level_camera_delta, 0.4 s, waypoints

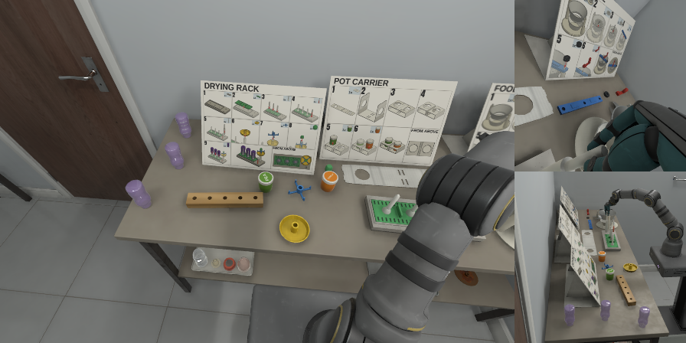R 636 494 377, 0 100 1, 96 0 29, 0, tips 9 29 105, 16 46 106, 6 37 59. Base. Head 5 50. Camera 679, 0 77 64, 100 0 0

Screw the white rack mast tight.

R500500500500500500507t505496500i497506500m500500499 B500500500 E500500
